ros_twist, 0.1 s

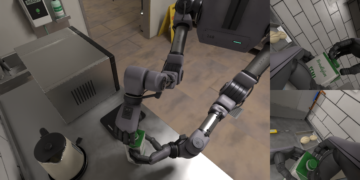R 677 -173 241, 0 1 -100, 98 20 0, 40, tips 14 19 124, 23 74 125, 5 74 125, -13 74 122, -34 74 109. L 677 -164 169, -2 -99 14, -100 2 0, 62, tips 15 -7 124, 24 -84 125, 5 -85 125, -14 -85 122, -35 -82 109. Base. Camera 912 -1 812, -56 -37 -74, -50 87 -5

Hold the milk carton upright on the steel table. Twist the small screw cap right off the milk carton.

right_twist: {linear: {x: 0.003, y: -0.005, z: -0.004}, angular: {x: 0.02, y: 0.02, z: -1.72}}
right_gripper: {position: 0.040}
right_thumb: {thumb_x: 0.000, thumb_y: 0.000, thumb_z: 0.000}
right_index: {index_x: 0.000, index_y: 0.000, index_z: 0.000}
right_middle: {middle_x: 0.000, middle_y: 0.000, middle_z: 0.000}
right_ring: {ring_x: 0.000, ring_y: 0.000, ring_z: 0.000}
right_little: {little_x: 0.000, little_y: 0.000, little_z: 0.000}
left_twist: {linear: {x: 0.000, y: 0.000, z: 0.000}, angular: {x: 0.00, y: 0.00, z: 0.00}}
left_gripper: {position: 0.047}
left_thumb: {thumb_x: 0.000, thumb_y: 0.000, thumb_z: 0.000}
left_index: {index_x: -0.001, index_y: -0.011, index_z: -0.001}
left_middle: {middle_x: 0.000, middle_y: 0.000, middle_z: 0.000}
left_ring: {ring_x: 0.000, ring_y: 0.000, ring_z: 0.000}
left_little: {little_x: -0.010, little_y: 0.000, little_z: 0.001}
cmd_vel: {linear: {x: 0.000, y: 0.000}, angular: {z: 0.00}}
